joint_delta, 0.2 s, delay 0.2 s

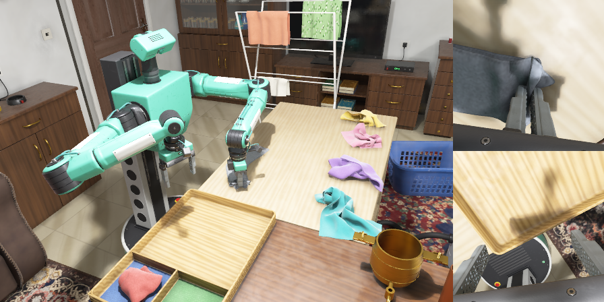R joints 103 77 -81 122 -76 106 -112, 433 -393 975, 0 0 -100, -35 -94 0, 100. L joints 92 1 -99 87 92 -81 120, 528 -125 796, 1 0 -100, 57 -82 1, 7. Torso joints 490. Base. Camera 1082 -1212 1668, -42 75 -51, 89 45 -7

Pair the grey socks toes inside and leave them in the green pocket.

R500500500500500501501500 L503513504523490512512501 B500500500
